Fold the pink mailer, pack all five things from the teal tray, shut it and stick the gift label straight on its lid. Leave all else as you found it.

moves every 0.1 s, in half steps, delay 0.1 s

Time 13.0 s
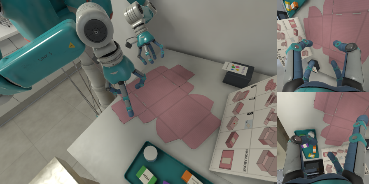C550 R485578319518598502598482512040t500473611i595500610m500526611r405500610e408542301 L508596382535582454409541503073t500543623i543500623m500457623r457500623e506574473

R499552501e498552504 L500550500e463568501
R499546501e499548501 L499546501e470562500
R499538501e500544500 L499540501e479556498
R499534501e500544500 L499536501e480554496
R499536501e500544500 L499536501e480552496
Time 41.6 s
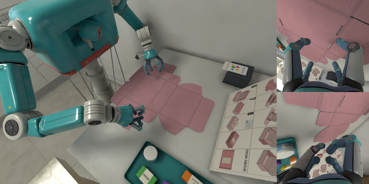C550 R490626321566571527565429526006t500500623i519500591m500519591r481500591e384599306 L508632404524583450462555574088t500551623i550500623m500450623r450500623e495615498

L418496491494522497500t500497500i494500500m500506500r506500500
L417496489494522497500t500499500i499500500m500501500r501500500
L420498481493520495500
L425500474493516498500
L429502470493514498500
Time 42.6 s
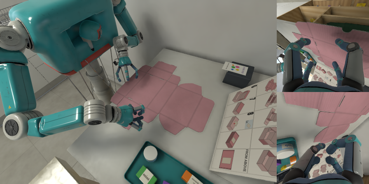C550 R490626321566571527565429526006t500500623i519500591m500519591r481500591e384599306 L469634391510575435488566574085t500549623i549500623m500451623r451500623e482623490

L431502466493514498500
L434502466493514498500
L456512478494510500500
L483526494
L497536503
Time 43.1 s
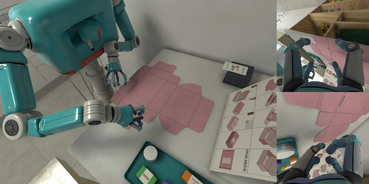C550 R490626321566571527565429526006t500500623i519500591m500519591r481500591e384599306 L453638383504572430497570572085t500549623i549500623m500451623r451500623e475626484

L500536503
L501524501
hold
L499498501
hold
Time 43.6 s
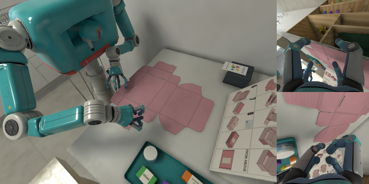C550 R490626321566571527565429526006t500500623i519500591m500519591r481500591e384599306 L453644384503572430497570571085t500549623i549500623m500451623r451500623e474626486

hold
L500498497
L503498492
L503496489
L503496489
L503498489
L503496489
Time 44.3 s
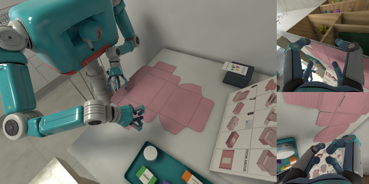C550 R490626321566571527565429526006t500500623i519500591m500519591r481500591e384599306 L454644382503572430497570572085t500549623i549500623m500451623r451500623e475626484

L503496492
L503496492
L505496490e510498488
L503496489
L503498489
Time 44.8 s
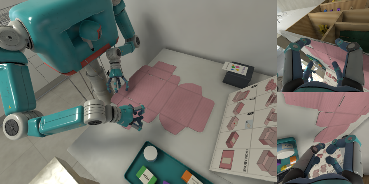C550 R490626321566571527565429526006t500500623i519500591m500519591r481500591e384599306 L455643379503572430497570571086t500550623i549500623m500451623r451500623e476626481

L505498490
L505496490
L503496489
L502498490
hold
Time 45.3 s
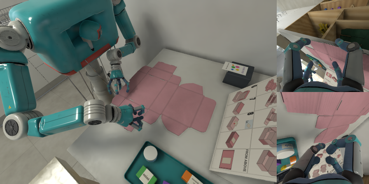C550 R490626321566571527565429526006t500500623i519500591m500519591r481500591e384599306 L456644376503572430497570572086t500550623i549500623m500451623r451500623e477625478

hold
hold
L500496506492498500500
L499496511483496499500
L499494511479496498500
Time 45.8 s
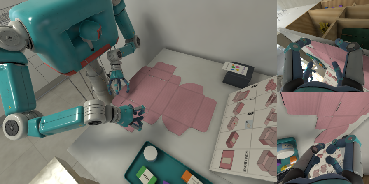C550 R490626321566571527565429526006t500500623i519500591m500519591r481500591e384599306 L457644376504569427496573568086t500550623i549500623m500451623r451500623e477625479

L498494510479496498500
L500496508479496498500
L500496508479494498500
L501496510479494498500
L499496511479496498500
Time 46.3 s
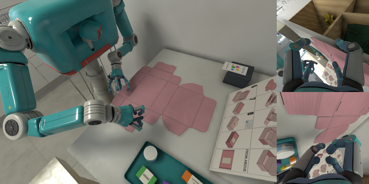C550 R490626321566571527565429526006t500500623i519500591m500519591r481500591e384599306 L457643378509553416495585553086t500550623i549500623m500451623r451500623e471626490

L499496511479496498500
L501496510477494499500
L500496508477494499500
L500494508480496496500
L500488506487498498500
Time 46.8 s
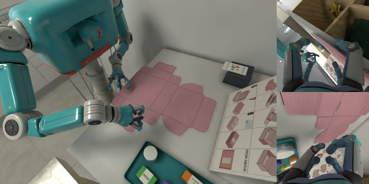C550 R490626321566571527565429526006t500500623i519500591m500519591r481500591e384599306 L457642380514535407494594534086t500550623i549500623m500451623r451500623e462626500

L501486501
L501484499
L499482499
L499480501
L499482501
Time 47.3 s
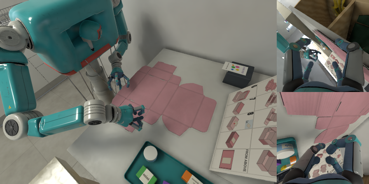C550 R490626321566571527565429526006t500500623i519500591m500519591r481500591e384599306 L457639380514531406494595531086t500550623i549500623m500451623r451500623e459626502

L500482500
L500482500
L500484497
L500486494
L502486493
